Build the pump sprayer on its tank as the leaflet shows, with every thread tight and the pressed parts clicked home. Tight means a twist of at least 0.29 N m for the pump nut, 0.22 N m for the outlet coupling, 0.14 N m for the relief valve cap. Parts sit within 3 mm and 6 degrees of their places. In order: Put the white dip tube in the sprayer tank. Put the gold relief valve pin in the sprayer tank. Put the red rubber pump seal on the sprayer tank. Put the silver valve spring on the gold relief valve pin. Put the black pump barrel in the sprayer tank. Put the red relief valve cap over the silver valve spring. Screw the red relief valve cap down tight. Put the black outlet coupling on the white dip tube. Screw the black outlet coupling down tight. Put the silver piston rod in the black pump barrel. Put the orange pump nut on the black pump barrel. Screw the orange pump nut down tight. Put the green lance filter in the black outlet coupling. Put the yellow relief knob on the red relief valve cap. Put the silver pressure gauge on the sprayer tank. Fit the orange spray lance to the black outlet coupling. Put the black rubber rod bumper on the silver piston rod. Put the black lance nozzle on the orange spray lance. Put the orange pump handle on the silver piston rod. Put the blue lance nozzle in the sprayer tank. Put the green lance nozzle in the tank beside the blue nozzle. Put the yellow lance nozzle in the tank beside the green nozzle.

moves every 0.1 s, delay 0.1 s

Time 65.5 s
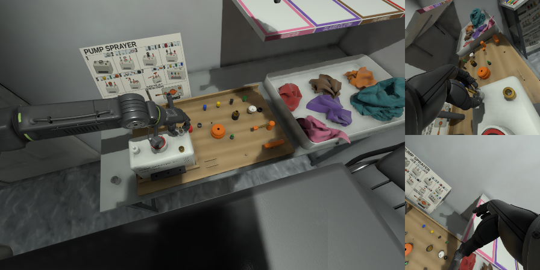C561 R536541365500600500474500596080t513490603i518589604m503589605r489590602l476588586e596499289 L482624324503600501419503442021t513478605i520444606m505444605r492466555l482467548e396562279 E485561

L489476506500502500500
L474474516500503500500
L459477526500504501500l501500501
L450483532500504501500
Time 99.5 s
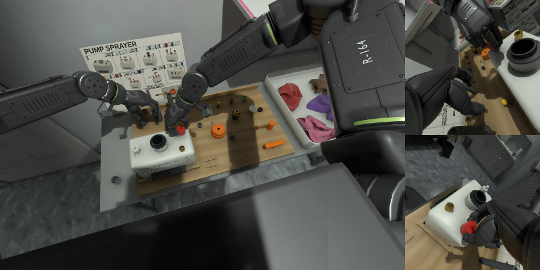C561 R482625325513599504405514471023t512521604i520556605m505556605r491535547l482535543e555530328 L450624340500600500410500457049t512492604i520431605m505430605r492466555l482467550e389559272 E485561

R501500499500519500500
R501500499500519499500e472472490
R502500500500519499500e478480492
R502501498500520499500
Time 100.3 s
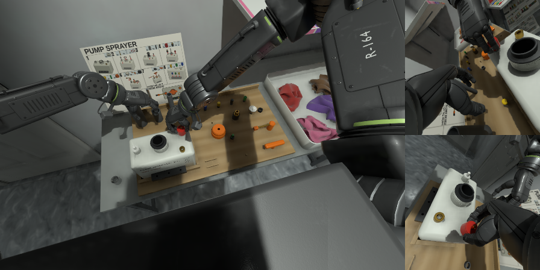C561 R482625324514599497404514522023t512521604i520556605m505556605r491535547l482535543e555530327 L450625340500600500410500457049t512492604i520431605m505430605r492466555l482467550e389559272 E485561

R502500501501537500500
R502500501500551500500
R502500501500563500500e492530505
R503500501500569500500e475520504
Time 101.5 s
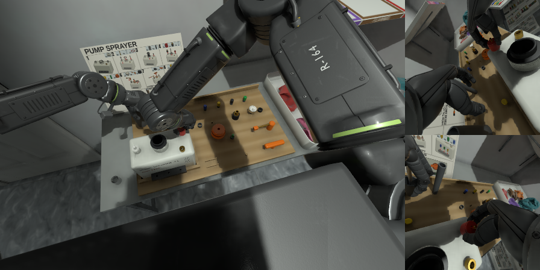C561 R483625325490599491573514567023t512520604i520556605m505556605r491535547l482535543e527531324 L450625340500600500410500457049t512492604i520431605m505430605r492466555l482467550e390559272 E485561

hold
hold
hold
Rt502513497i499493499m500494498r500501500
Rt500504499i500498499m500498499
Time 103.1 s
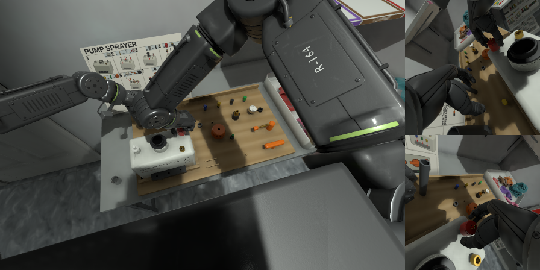C561 R483625325490599491576514564040t513513605i520566605m505566605r491534554l482533549e525530323 L450625340500600500410500457049t512492604i520431605m505430605r492466555l482467550e390559272 E485561

R500499500500486500500r500500502l500500501
R500499500500471500500
R501499500499454500500l500500501
R501498500499441501500e533501510
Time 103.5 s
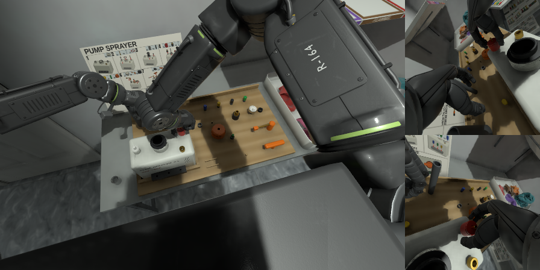C561 R483625325494599487546514588041t513512605i520566605m506566605r492534555l482533550e527528323 L450625340500600500410500457049t512492604i520431605m505430605r492466555l482467550e390559272 E485561

R500498499499433501500e549516516
R500498499500431501500e559524517
R500498499501431501500
R500499499501431501500e552512506
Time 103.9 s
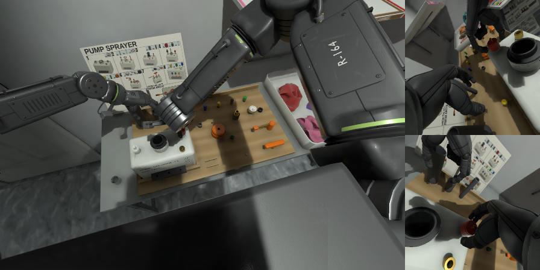C561 R482625325504599486476515596041t513512605i520566605m506566605r492534555l482533550e544533328 L450624340500600500410500457049t512492604i520431605m505430605r492466555l482467550e389559272 E485561

R500499497500430501500e550513503
R500499497500430501500e545515501
R500499499500432501500e536512500
R501500498499435501500e514498498
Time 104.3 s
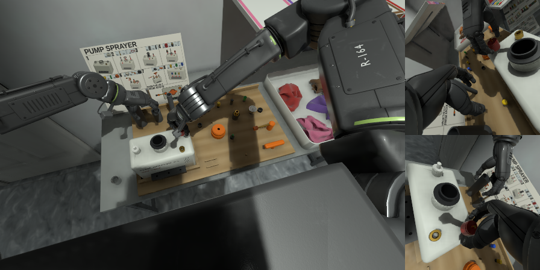C561 R483625324514599494412516545041t513512605i520566605m506566605r492534555l482533550e559537329 L450625340500600500410500457049t512492604i520431605m505430605r492466555l482467550e389559272 E485561

R500499499499441502500e500491498
R498498500500447502500e504510501
R497497500500450502500e511533503
R500499498499445501500
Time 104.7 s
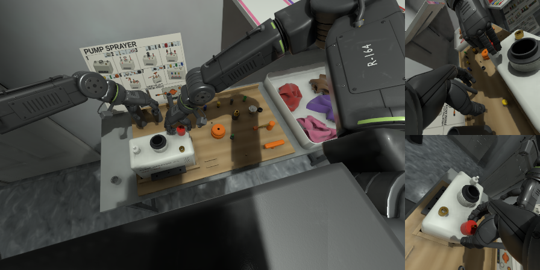C561 R482625325515599505405515473041t513512605i520566605m506566605r492534555l482533550e562539329 L450625340500600500410500457049t512492604i520431605m505430605r492466555l482467550e390559272 E485561

R502500498499437500500
R502499498499432501500e482534503
R501499497499430501500e469522503
R501500497499430500500e460507502
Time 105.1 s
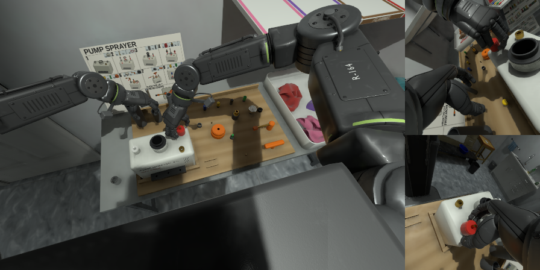C561 R482625324506599513454514412041t513512605i520566605m506566605r492534555l482533550e558552330 L450625340500600500410500457049t512492604i520431605m505430605r492466555l482467550e389559272 E485561

R501500498500429500500e450491501
R502500499500429499500e443475497 Le501501501
R502500499501431499500e444472494
R502500500501436499500e451475491
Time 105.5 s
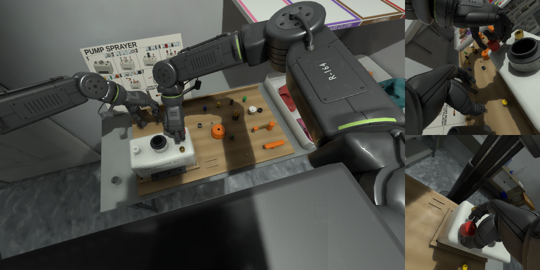C561 R483626324495599513526514404041t513512605i520566605m506566605r492534555l482533550e541547329 L450625340500600500410500457049t512492604i520431605m505430605r492466555l482467550e390559272 E485561

R502499501501444499500e463482491
R502499501501463499500
hold
R502500500
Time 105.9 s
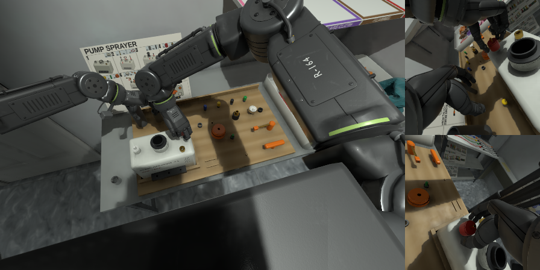C561 R483625324490599509569514429041t513512605i520566605m506566605r492534555l482533550e532542327 L450624340500600500410500457049t512492604i520431605m505430605r492466555l482467550e390559272 E485561

hold
hold
R501499499500499500500t500503500i500497500m500497500
R501499499t500505500i500495500m500495500
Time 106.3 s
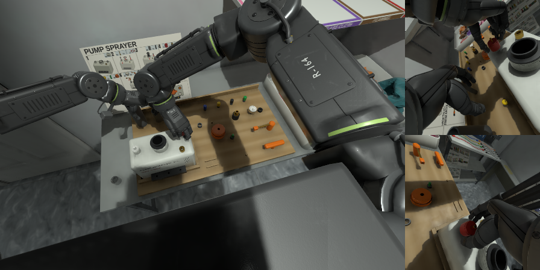C561 R483625324490599510570514430038t513514605i520565605m506565605r492534555l482533550e531542327 L450625340500600500410500457049t512492604i520431605m505430605r492466555l482467550e390559272 E485561

R502499500t500505500m500495500
R502500500t500505500i500495500m500495500
Rt500505500i500495500m500495500
Rt500504500i500495500m500495500
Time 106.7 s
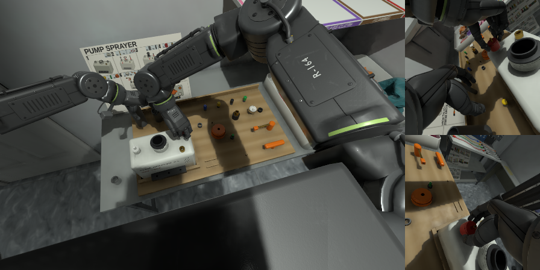C561 R483625324490599509571514431028t513518605i520559605m506559605r492534555l482533550e532542327 L450625340500600500410500457049t512492604i520431605m505430605r492466555l482467550e390559272 E485561

Rt500500499i500495500m500495500
Rt500499500i500495500m499500500
Rt500506499i499498500m500497499
Rt501514497i499496499m500495498r500500498l500500498
Rt501516496i499496498m500494497l501500498
Rt501514497i499495498r500500497
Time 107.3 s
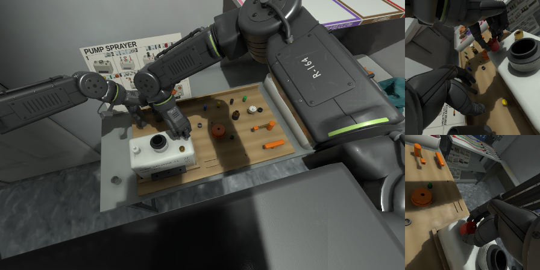C561 R483625324490599509571514430024t513520604i520556606m506557605r492534555l482533549e531542327 L450625340500600500410500457049t512492604i520431605m505430605r492466555l482467550e390559272 E485561

R501500499500503500500t501514497i499494498m499493498l501500498
R501500499500514500500r500500498
R501500498501528500500m500493498r500500498l500500498e510500502
R501500498501545500500
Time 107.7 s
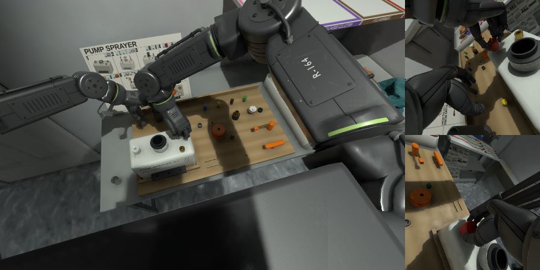C561 R483625324491599510564514424023t513521604i520556605m505557605r492533552l483533547e533542328 L450625340500600500410500457049t512492604i520431605m505430605r492466555l482467550e390559272 E485561

R500500499500558501500r500500498l500500498
R500500499500566501500t502516496i499493498r500500498
R500500500500569501500t502517495i499492498m500492497r500500498l500501498
R500500500500570500500t502519495i498491498m499491497r500501498
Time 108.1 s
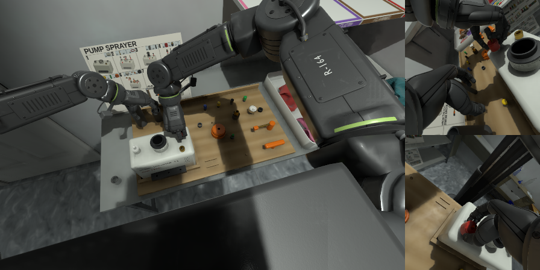C561 R483625324500599515501515401023t512521604i520556605m505557605r492533550l482533545e544542330 L450624340500600500410500457049t512492604i520431605m505430605r492466555l482467550e389559272 E485561

R500500500500570501500
R500500501500570501500m499490497l500501499e533486498
R501500501500567501500t503518495r500501499e527486497
R501500501499553501500
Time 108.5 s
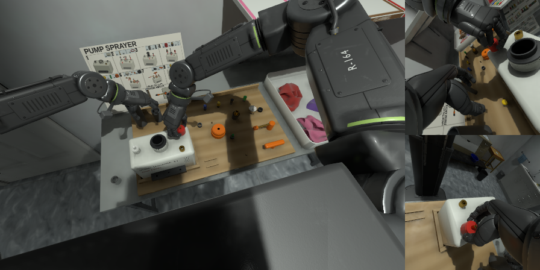C561 R482625325511599510426515434023t512522604i520556605m504558605r492534548l482534544e556538329 L450624340500600500410500457049t512492604i520431605m505430605r492466555l482467550e389559272 E485561

R501500500499536502500
R501500500500524501500
R501500500501520500500
R501500499501519500500t502516496r500501499
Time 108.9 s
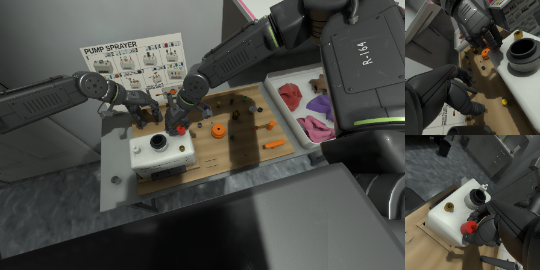C561 R482625325513599503405514473023t512522604i520556605m504557606r492535548l482535543e555530328 L450625340500600500410500457049t512492604i520431605m505430605r492466555l482467550e389559272 E485561

R501500500501519500500t501514496i499492497m501492497
R502501500500519499500t501515496i499491498m501491497e472474490
R502501499500520499500t501513497i499493498m501493498
R502501498500523499500t501514496i499492498m500492497
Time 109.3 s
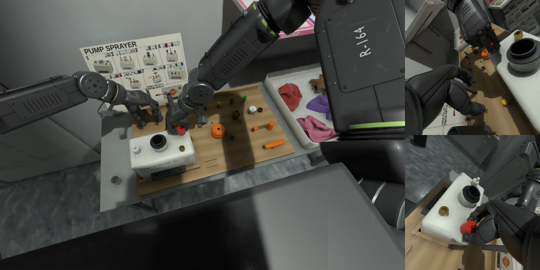C561 R483625325514599501401514496023t512521604i520556605m505557605r492536547l482535543e546521325 L450624340500600500410500457049t512492604i520431605m505430605r492466555l482467550e390559272 E485561

R502501499500527500500t502516496i498491498m499491497e542541514
R502500501500529501500t504518495i498491498m499490497e540547512
R502500501501530501500
R502500501501539500500m500490496
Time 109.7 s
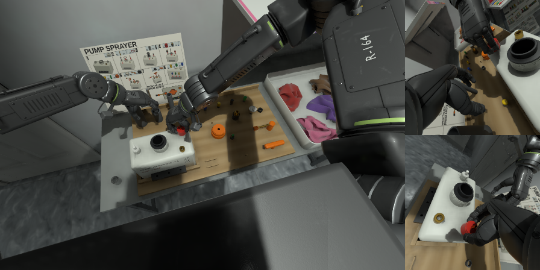C561 R482626324514599496405514526023t512521604i520556606m505557606r492536547l482535543e559535328 L450625340500600500410500457049t512492604i520431605m505430605r492466555l482467550e389559272 E485561

R503501501500553499500i499490497e502531504
R503501501500564500500
R503501501500569500500e474517504
R503501500500570500500e457498502
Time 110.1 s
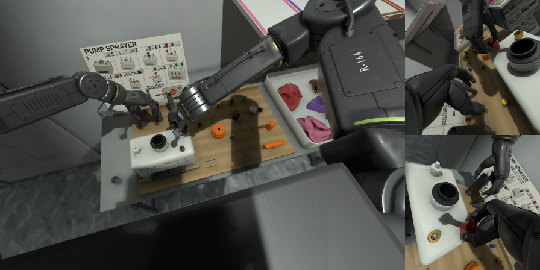C561 R482625325507599487447514584022t513521605i521556605m505557605r492536547l482535543e557544330 L450624340500600500410500457049t512492604i520431605m505430605r492466555l482467550e390559272 E485561

R503501499500570499500e439478496
R504501499501570499500e436470491
R504501499501571498500e438472486
R504500498500567498500e447476484
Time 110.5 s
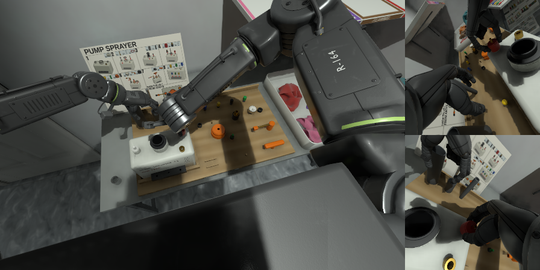C561 R483626325496599486517515597022t513521605i521556605m505556605r492536547l482535543e537536328 L450625340500600500410500457049t512492604i520431605m505430605r492466555l482467550e390559272 E485561

R503500498500560499500e457485485
R503500498500543499500e473492490
R503500498500524499500
Rm500492498
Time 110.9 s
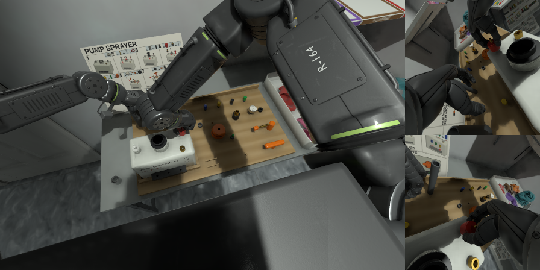C561 R483626325489599491573514567022t512520605i521555605m505556605r492536547l482535543e526531324 L450625340500600500410500457049t512492604i520431605m505430605r492466555l482467550e390559272 E485561

hold
hold
Rt501513497i498494498m500495498
R502501499t500503500i500499500m500499500
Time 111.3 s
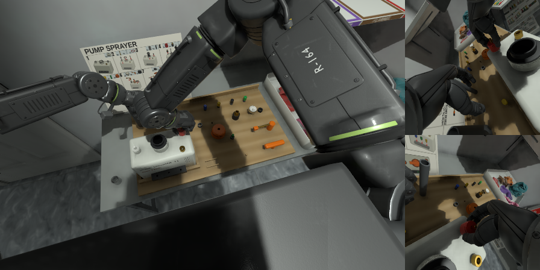C561 R483626325490599491576513563024t512519605i521556605m505556605r492536547l482535543e526531324 L450625340500600500410500457049t512492604i520431605m505430605r492466555l482467550e390559272 E485561

Rt500499500i500501500m500501500
Rt500499500i500502500m500502500
Rt500499500i500502500m500503500
Rt500498500i500503500m500503500
Rt500494499i500507500m500507500r500500501l500500501
Ri500507500m500507500r500497503l500499503
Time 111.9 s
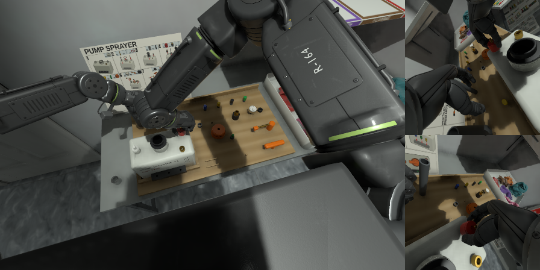C561 R483626325490599491576514563029t512517605i521559605m505559605r492536547l482535543e526532324 L450625340500600500410500457049t512492604i520431605m505430605r492466555l482467550e390559272 E485561

Rt500497500i499506500m500505500r500498505
Rr500499503l501499505
R501499499500496501500r500500502
R501499500500485501500r500501503
